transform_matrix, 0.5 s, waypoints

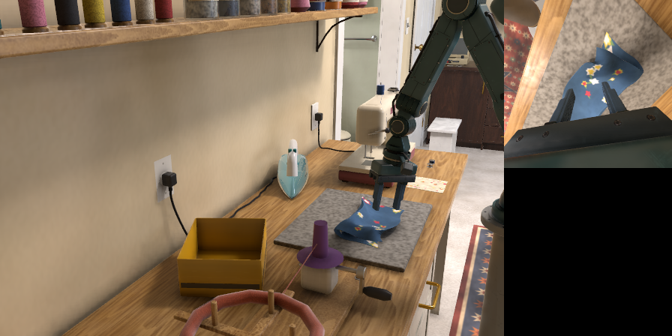R 319 -59 89, 11 5 -99, 72 68 11, 51. Camera 65 1157 608, 45 -83 -32, -88 -47 -3
matrix: -0.686 0.720 0.107 0.319 0.727 0.684 0.052 -0.059 -0.036 0.114 -0.993 0.089; gripper: 0.051

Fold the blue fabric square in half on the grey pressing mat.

matrix: -0.908 0.417 0.052 0.326 0.419 0.907 0.040 -0.046 -0.030 0.058 -0.998 0.096; gripper: 0.057
